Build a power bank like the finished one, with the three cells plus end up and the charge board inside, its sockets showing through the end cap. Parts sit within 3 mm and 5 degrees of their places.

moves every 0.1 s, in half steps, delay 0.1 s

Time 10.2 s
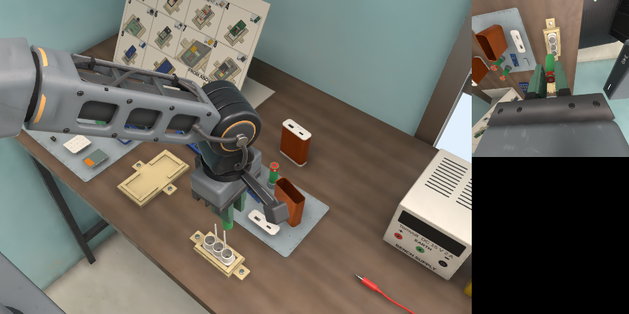C548 R495643344500600500435500424017e428554310

R498520496
R501510498
hold
hold
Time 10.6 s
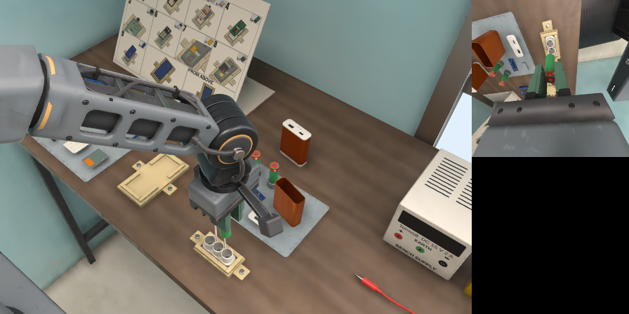C548 R495646343499600500434500425017e429554310

hold
R501502498
R501510498
R503528499
R504544500
R504554500
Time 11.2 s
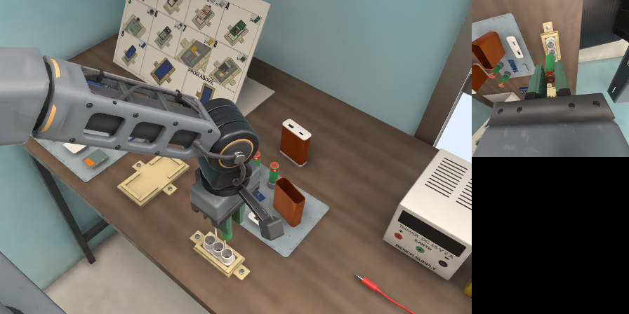C548 R495650343500600500434500425017e432555311

R503556499
R500544500
R500530500
R498518499
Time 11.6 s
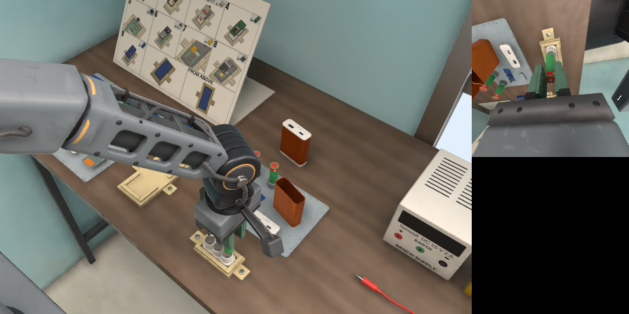C548 R496660343499600500434500425017e437558314

R499512497
R499508497
R498506499
R498508499
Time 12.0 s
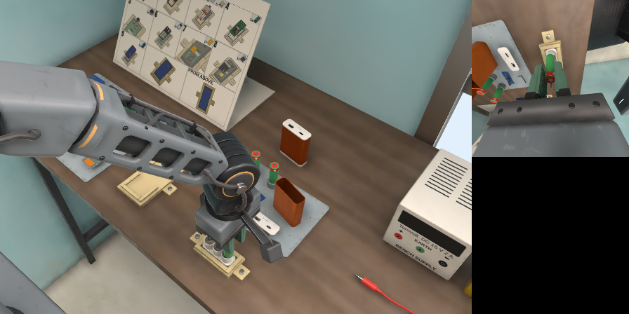C548 R496662343500600500434500425017e437558314

hold
hold
R498502499
R497498498
R497494498
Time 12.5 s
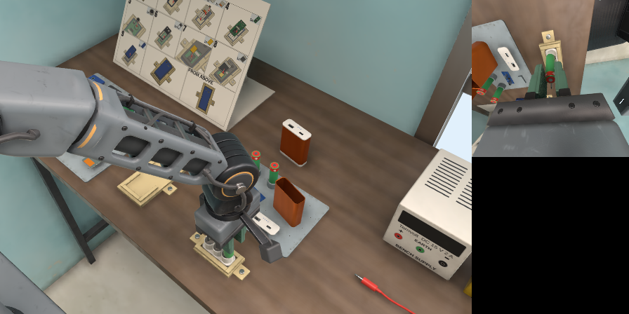C548 R496662343500600500434500425017e437558314

R498492499
R498496499
R496502500500498500500
R497506501
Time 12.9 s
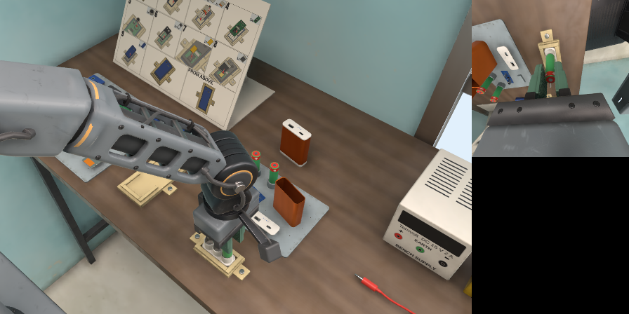C548 R495662342500600500435500424017e436558313

R501508503
R501510503
R500508500
hold
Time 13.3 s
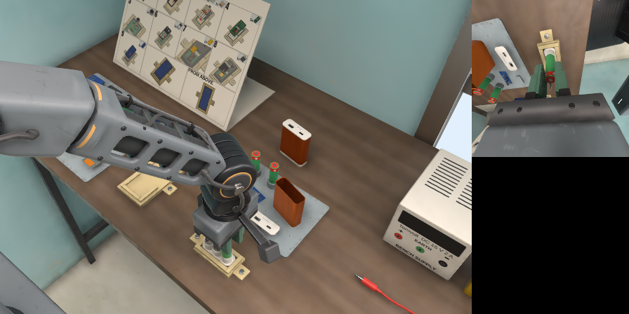C548 R495663343499600500435500424017e437558314

R500500500
hold
hold
hold
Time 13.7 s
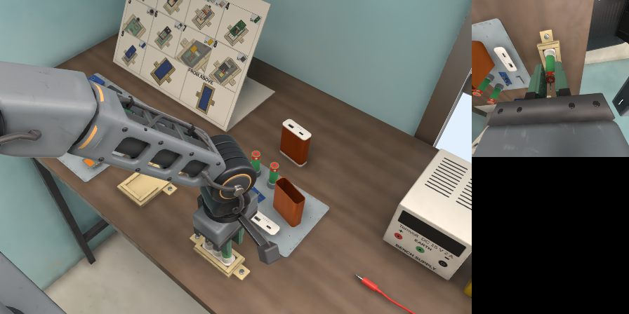C548 R495664343500600500435500424017e437558314

R501506498
R501514498
R500516500
R498512499500500500514
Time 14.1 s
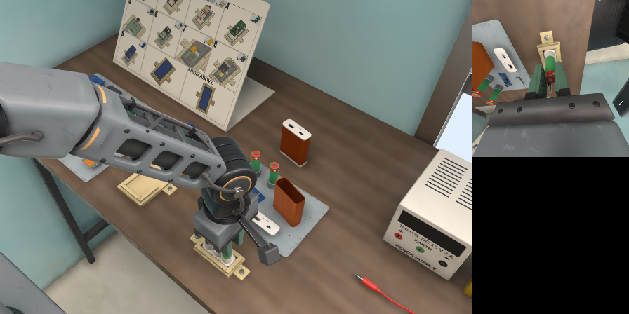C548 R495665343500600500435500424017e439559315

R498506499500500500512
hold
hold
R500500500
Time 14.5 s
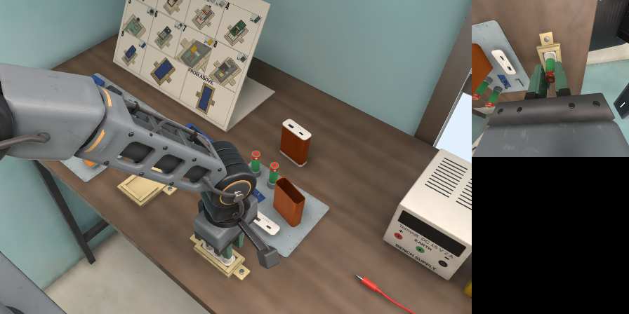C548 R495667343500600500435500424019e439559315

hold
hold
hold
R497488501
R497476501
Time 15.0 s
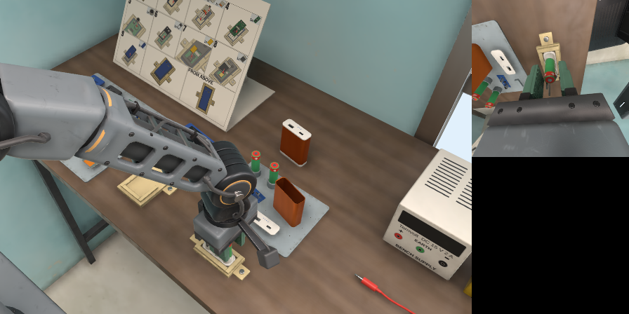C548 R495667343500600500435500424029e439559315

R499464502
R502458508
R509460531
R513466555
